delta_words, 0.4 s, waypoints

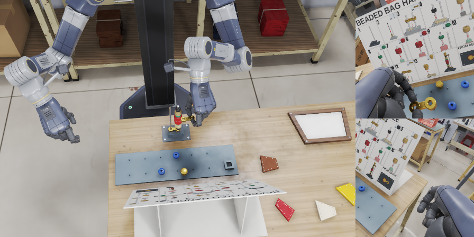R -311 897 548, 32 94 12, 35 0 -94, 28, tips 16 17 107, 16 76 108, 6 44 74, -10 40 66, -22 39 59. L 47 930 611, -22 97 -10, -38 1 93, 6, tips 19 -31 107, 19 -60 109, 6 -44 63, -10 -42 57, -22 -41 51. Base. Camera 1101, 0 83 55, 100 0 0

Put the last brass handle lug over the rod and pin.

R left 1 ccw 1 tipright 1t500500500i500501500m500500500r500500500l500500500 L left 40 up 26 away 42 tipaway 0 close 6t500489494i502513493m500500500r499500500l500500500 B500500500
